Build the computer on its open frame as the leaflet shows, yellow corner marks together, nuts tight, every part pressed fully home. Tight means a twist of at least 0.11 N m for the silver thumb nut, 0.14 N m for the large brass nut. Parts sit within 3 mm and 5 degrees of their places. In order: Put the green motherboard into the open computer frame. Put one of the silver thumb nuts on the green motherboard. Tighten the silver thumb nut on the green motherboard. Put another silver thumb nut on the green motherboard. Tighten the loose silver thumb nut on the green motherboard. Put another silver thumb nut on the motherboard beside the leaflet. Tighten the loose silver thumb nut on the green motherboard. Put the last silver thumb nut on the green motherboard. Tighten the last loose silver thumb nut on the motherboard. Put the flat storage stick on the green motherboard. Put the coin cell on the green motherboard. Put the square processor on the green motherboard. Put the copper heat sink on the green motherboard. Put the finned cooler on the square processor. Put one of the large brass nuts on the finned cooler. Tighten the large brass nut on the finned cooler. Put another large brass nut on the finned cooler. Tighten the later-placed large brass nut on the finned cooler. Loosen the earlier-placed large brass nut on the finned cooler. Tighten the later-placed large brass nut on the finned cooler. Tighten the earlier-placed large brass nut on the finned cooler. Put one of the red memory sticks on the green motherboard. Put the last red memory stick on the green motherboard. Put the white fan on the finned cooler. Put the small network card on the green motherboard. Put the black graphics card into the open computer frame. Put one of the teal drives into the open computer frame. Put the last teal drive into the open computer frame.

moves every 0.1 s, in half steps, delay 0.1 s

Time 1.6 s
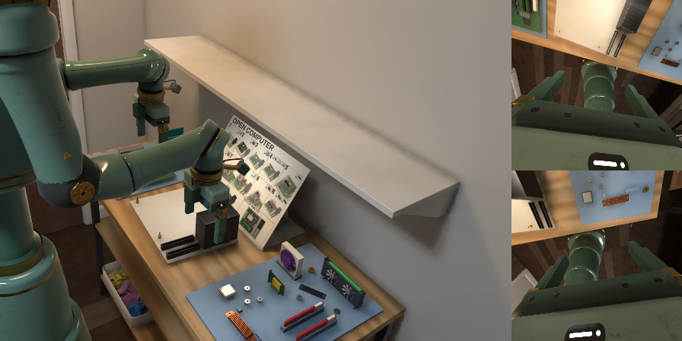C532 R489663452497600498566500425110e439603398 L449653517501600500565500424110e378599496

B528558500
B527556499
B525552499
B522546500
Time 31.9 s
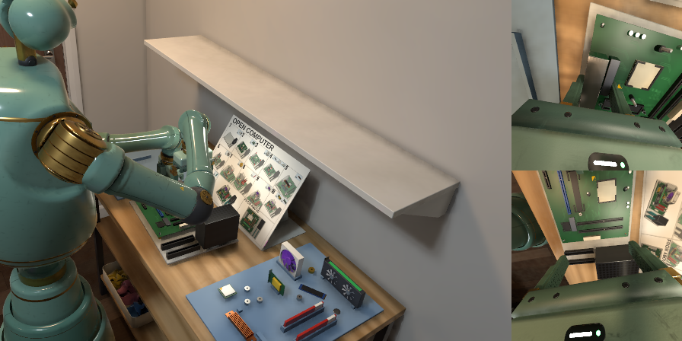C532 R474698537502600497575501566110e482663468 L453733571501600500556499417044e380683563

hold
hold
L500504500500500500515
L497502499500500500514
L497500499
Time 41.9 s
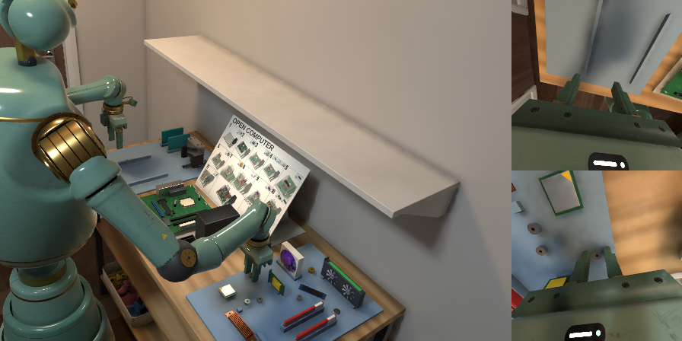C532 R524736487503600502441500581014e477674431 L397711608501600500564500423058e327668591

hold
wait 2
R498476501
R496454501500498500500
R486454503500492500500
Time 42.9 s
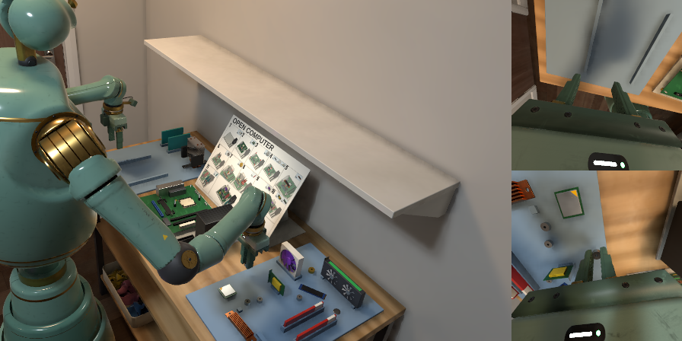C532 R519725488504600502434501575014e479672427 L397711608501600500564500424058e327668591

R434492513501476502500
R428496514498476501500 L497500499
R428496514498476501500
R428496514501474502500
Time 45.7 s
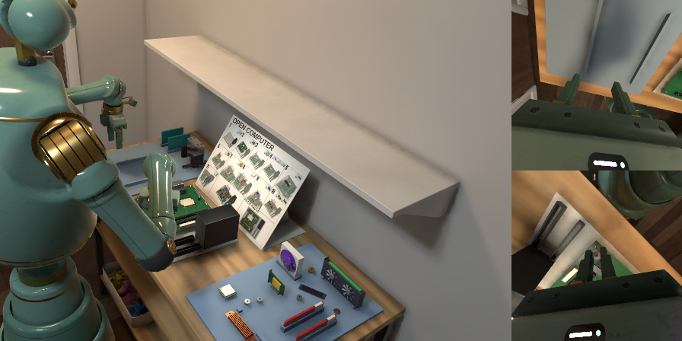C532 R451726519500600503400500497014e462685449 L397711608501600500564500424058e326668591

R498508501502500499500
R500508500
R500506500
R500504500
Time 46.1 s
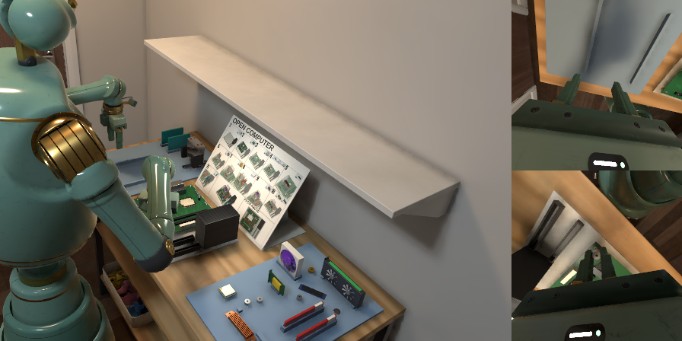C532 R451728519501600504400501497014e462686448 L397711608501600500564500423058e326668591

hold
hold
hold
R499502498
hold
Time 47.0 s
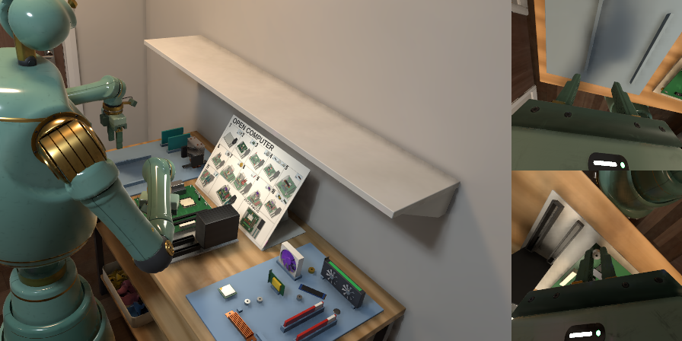C532 R451729519501600504400501497014e461686448 L397711608501600500564500424058e326668591

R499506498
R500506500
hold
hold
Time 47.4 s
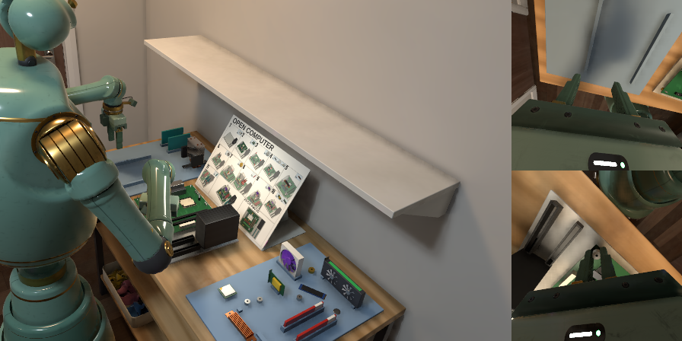C532 R451730519501600504400501497014e461686448 L397711608501600500564500424058e326668591

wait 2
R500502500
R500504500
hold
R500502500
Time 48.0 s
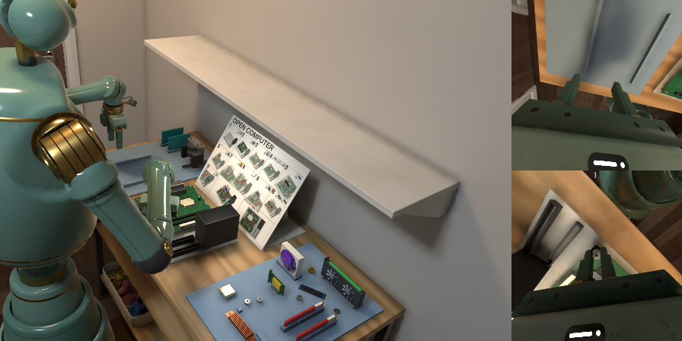C532 R451731519501600504400501497014e461686448 L397711608501600500564500423058e326668591

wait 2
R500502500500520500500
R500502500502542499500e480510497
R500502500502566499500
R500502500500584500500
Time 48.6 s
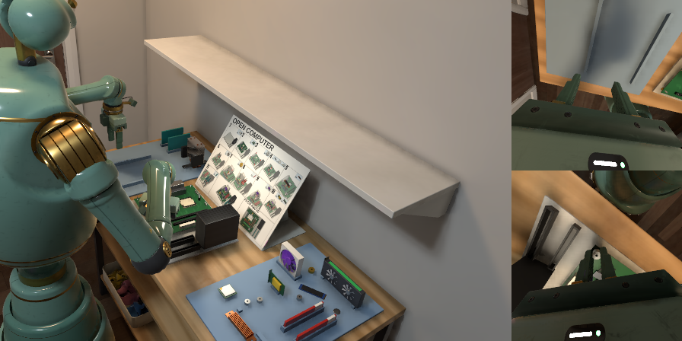C532 R451731519501600504401501513014e459687447 L397711608501600500564500423058e326668591

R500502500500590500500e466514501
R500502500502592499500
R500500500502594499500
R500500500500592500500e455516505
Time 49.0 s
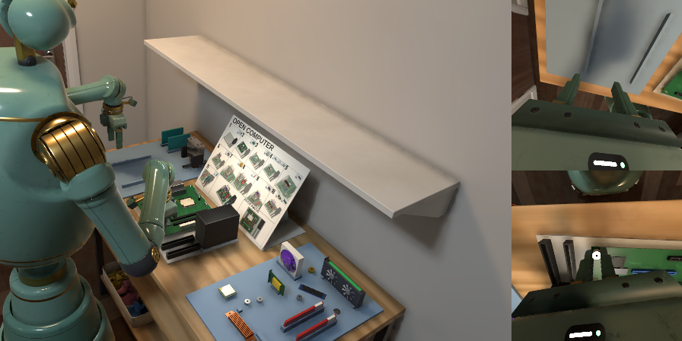C532 R451731520504600503429501571014e452690448 L397711608501600500564500423058e326668591

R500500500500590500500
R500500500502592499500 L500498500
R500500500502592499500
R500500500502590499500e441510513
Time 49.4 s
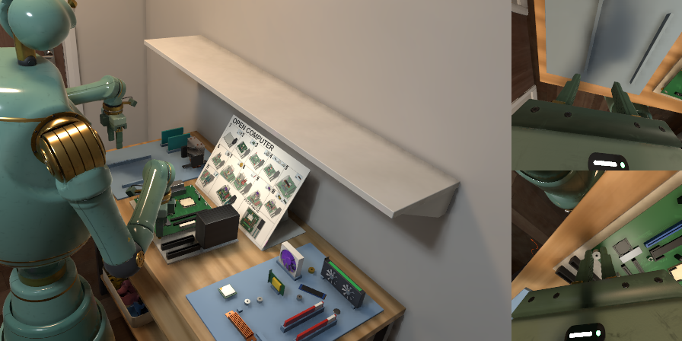C532 R452731520504600500492500600014e442693449 L397711608501600500564500424058e327668591

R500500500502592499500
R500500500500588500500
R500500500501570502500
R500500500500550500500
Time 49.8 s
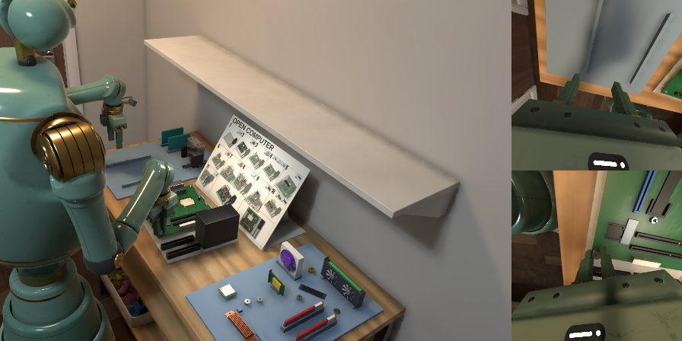C532 R453731519504600498557500582014e429694452 L397711608501600500564500424058e327668591

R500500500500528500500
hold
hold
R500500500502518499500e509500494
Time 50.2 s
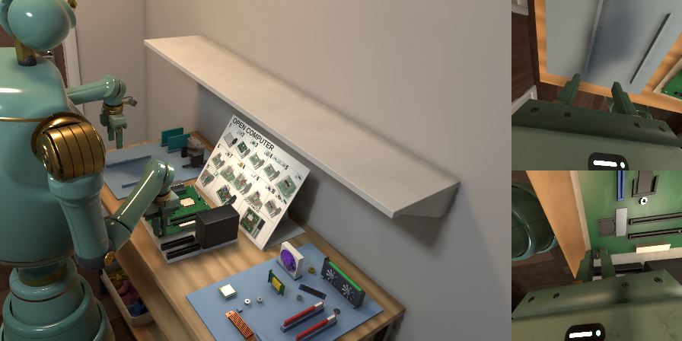C532 R453731519503600497575500566014e424694454 L397711608501600500564500424058e327668591

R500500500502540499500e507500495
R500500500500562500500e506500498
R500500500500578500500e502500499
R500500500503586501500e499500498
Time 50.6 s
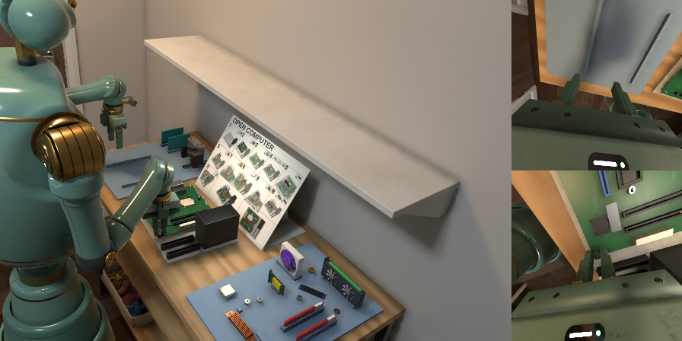C532 R453731519502600496591499542014e425694454 L397711608501600500564500423058e327668591

R500500500503588501500e501502497
R500500500502588499500e500502500
R500500500500588500500e504500499
R500500500500588500500e504500499
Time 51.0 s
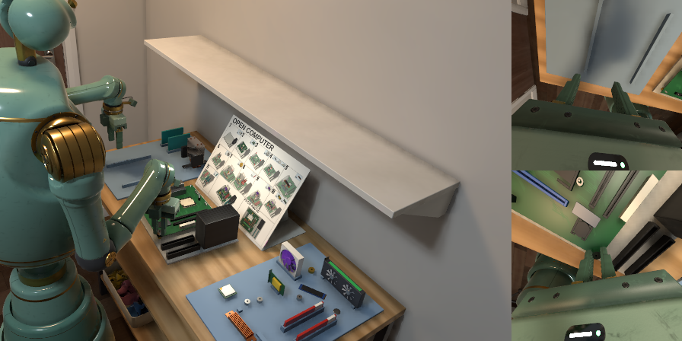C532 R453731518500600497597499477014e425695454 L397711608501600500564500424058e327668591

R500500500502586499500e501500497
R500500500502588499500e499500498
R500500500502588499500e503500497
R500500500502588499500e503500497
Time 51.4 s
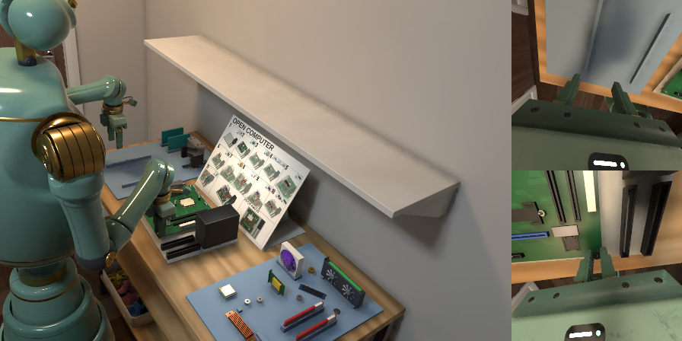C532 R452731518498600498562500421014e425694454 L397711608501600500564500423058e327668591

R499500498503584501500e499500498
R499500498503568501500e503500497
R499500498500550500500e502500499
R499500498500526500500
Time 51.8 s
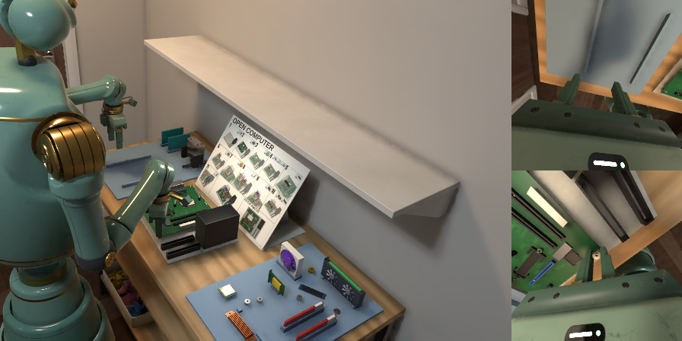C532 R452731518497600500505501400014e425694453 L397711609501600500564500424058e327668591

R499500498500508500500
hold
hold
R499500498500516500500e500500500
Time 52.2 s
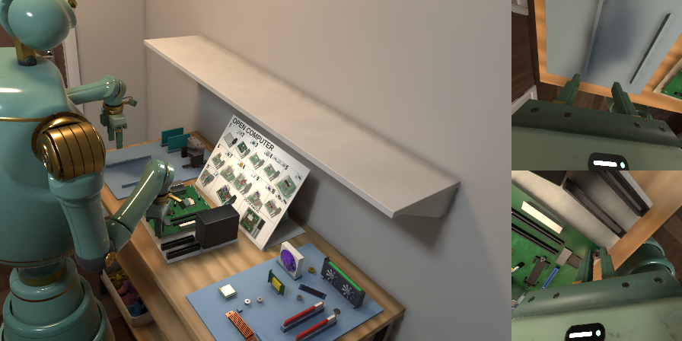C532 R452731518497600501493501400014e425694454 L397711608501600500564500424058e327668591

R499502498500536500500e504500499
R499502498500556500500e504500499
R500502500500570500500e500500500
R500502500500562500500e498500501
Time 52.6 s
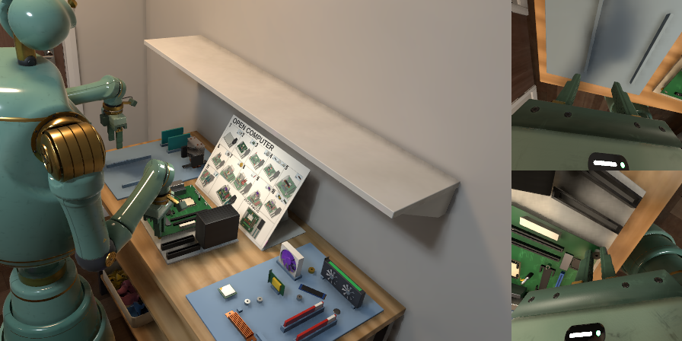C532 R451731518498600501469501405014e425694454 L397711608501600500564500423058e327668591

R500502500502546499500e501502497
R500502500502524499500
R500502500500508500500
hold
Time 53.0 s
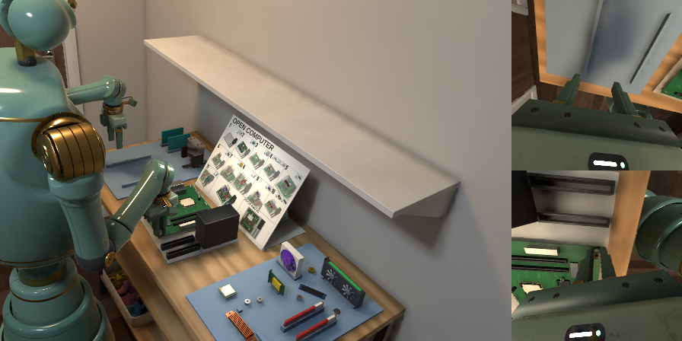C532 R451731518499600503438501422014e425694454 L397711608501600500564500424058e327668591

hold
R500502500500500500514
R500502500500500500510
hold
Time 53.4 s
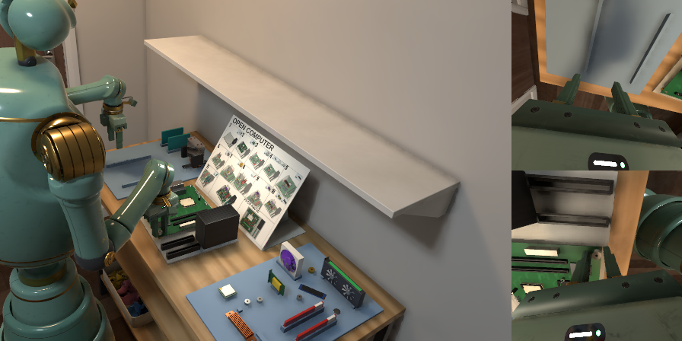C532 R451731518498600502437501422028e425694454 L397711608501600500564500423058e327668591

hold
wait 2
R499500498500478500500
R499500498500454500500e510500494
R500498500500432500500
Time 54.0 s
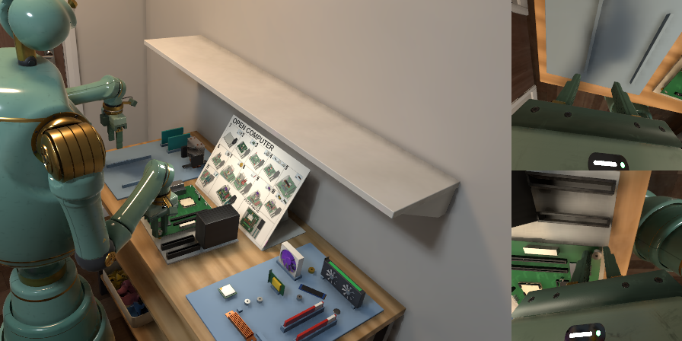C532 R451732518498600502443501418024e426695453 L397711608501600500564500424058e327668591

R500498500500414500500
R500498500500404500500e575494477
R500498500498402501500
R501500497498404501500
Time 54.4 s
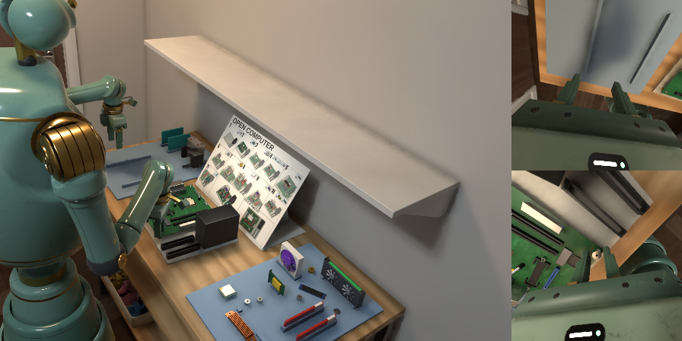C532 R452731518498600501501501400024e436694450 L397711608501600500564500423058e327668591

R500500500499404503500
R500498500499404503500
R500500500498404501500
R500500500500404500500
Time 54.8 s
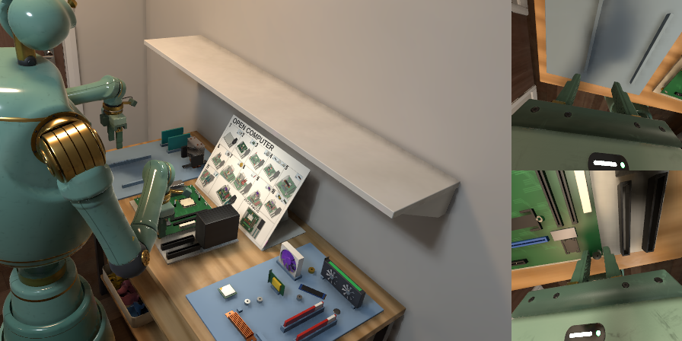C532 R453731518498600498568500427024e448691448 L397711608501600500564500424058e327668591

R500500500500402500500
R500498500500402500500
R499500498498404501500
R499500498498404501500
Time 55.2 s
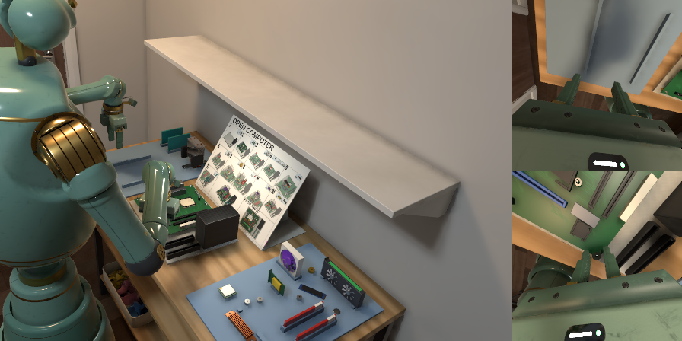C532 R453731518501600497600499493024e457688447 L397711608501600500564500423058e327668591

R500500500498404501500
R500498500500404500500
R502498499500402500500
R500498500498402501500e519490503
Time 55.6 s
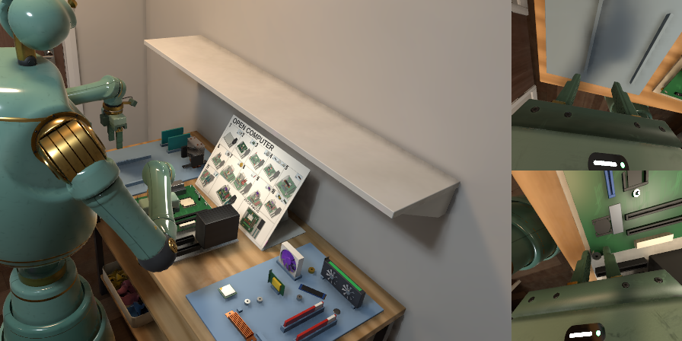C532 R453731519503600497579499562024e464684448 L397711608501600500564500424058e327668591

R500500500498404501500
R500500500500404500500
R500500500500402500500
R498500501500402500500
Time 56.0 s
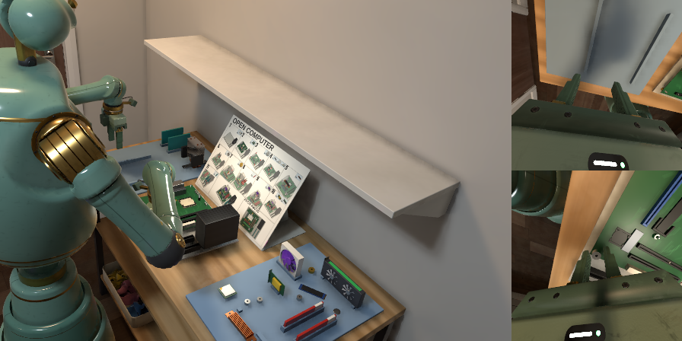C532 R453731520505600499516500599024e469681448 L397711608501600500564500424058e327668591

R500500500500402500500e512490502
R502498499500404500500
R499498498498404501500
R499498498498402501500
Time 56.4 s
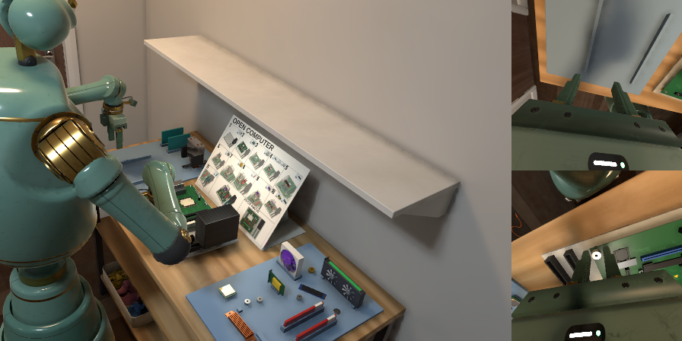C532 R452731520504600502445501583024e472679449 L397711608501600500564500423058e327668591

R500498500500402500500
R500498500500404500500e509492501
R499500498500406500500
R499500498500424500500
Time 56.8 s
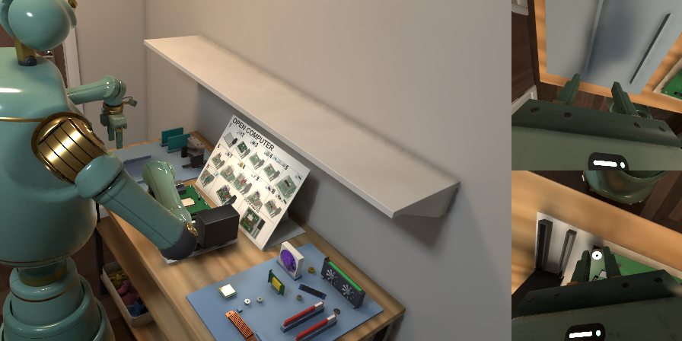C532 R451731519502600503403501524024e475676450 L397711608501600500564500423058e327668591

R500500500500446500500
R500500500500470500500
hold
hold
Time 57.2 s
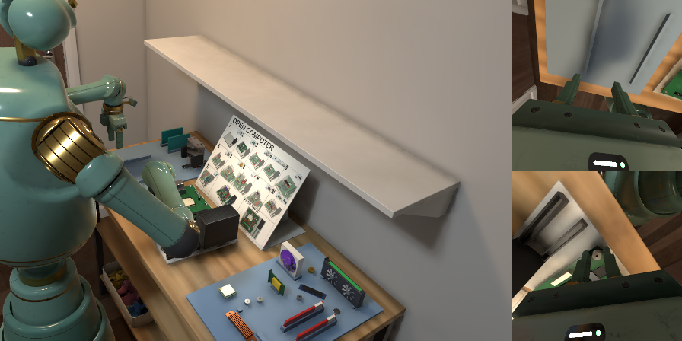C532 R451731519501600504402501481024e477674451 L397711608501600500564500424058e327668591

hold
hold
R500500500500500500476
hold
hold
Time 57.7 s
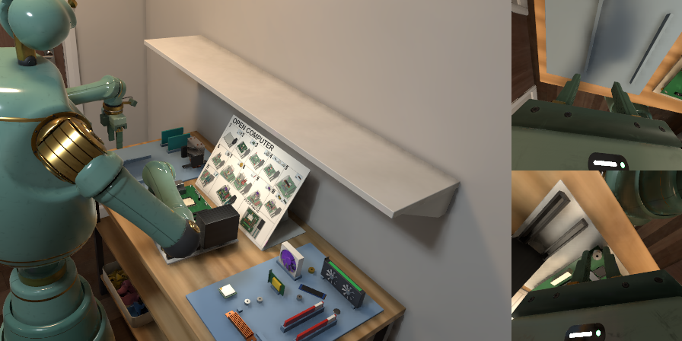C532 R451731519500600504402501480014e477674451 L397711608501600500564500423058e327668591

hold
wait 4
R500500500500518500500
R500500500500536500500
R500500500500556500500
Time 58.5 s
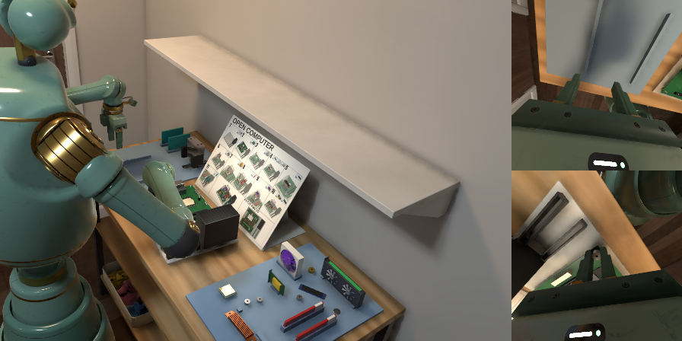C532 R451731519501600504401501486014e477675451 L397711608501600500564500424058e327668591

R500500500500572500500e488512496
R500500500500580500500
R500500500502580499500
R500500500502580499500
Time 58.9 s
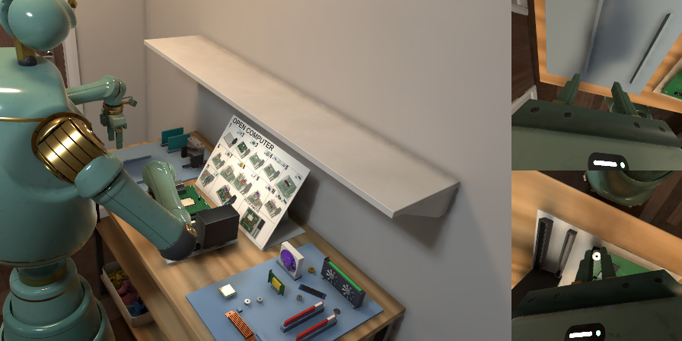C532 R451731519502600503407501536014e475676450 L397711608501600500564500424058e327668591

R502500499500576500500
R502500499500562500500e488510496
R502500499500546500500
R502500499500524500500
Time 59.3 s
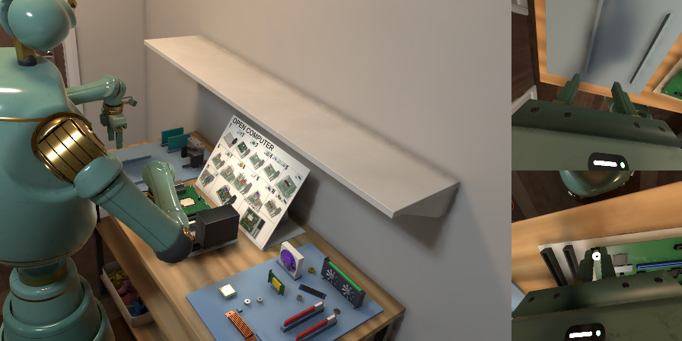C532 R452731520503600502439501579014e472678449 L397711609501600500564500424058e327668591

hold
hold
hold
hold
R502500499502516499500
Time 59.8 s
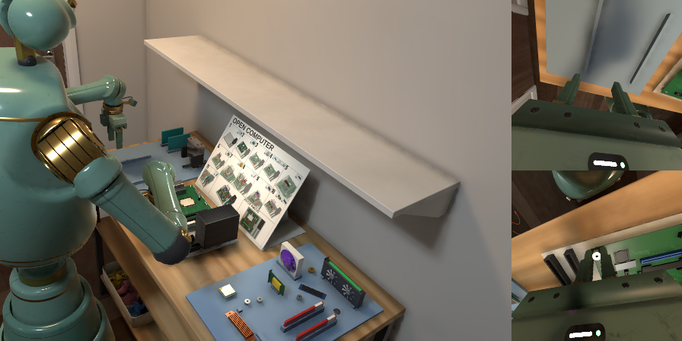C532 R452731520504600501448501586014e472679449 L397711608501600500564500424058e327668591

R502500499502536499500
R502500499500556500500
R501500497500572500500
R501500497500578500500
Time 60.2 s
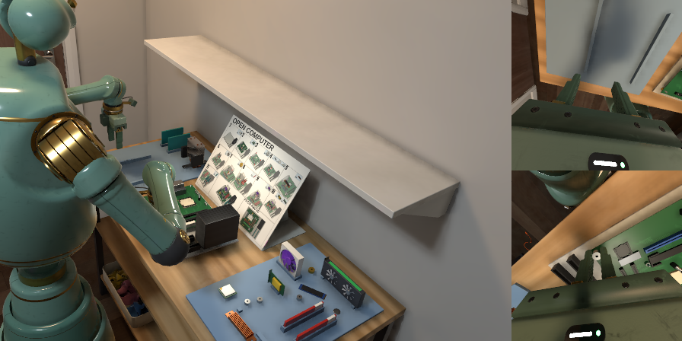C532 R452731520504600501479500598014e471680449 L397711608501600500564500424058e327668591

R501500497500578500500e481514497
R501500497500580500500
R501500497500578500500
R501500497500562500500
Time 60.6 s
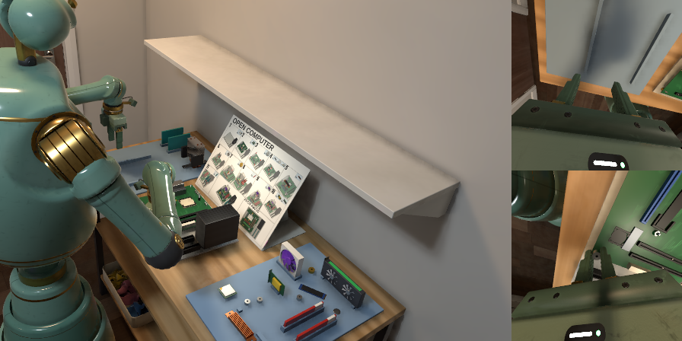C532 R453731520504600499539500592014e467682448 L397711609501600500564500424058e327668591

R501500497500544500500
R501500497500524500500
hold
hold
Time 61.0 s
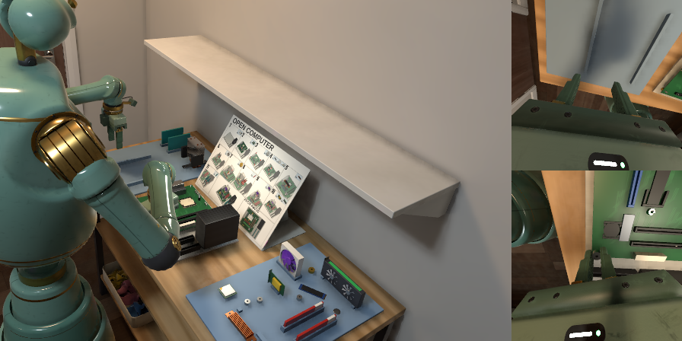C532 R453731519503600498563500578014e466683448 L397711609501600500564500423058e327668591

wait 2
R501500497499520498500
R501500497499546498500
R501500497502570499500e477514496
R501500497502588499500
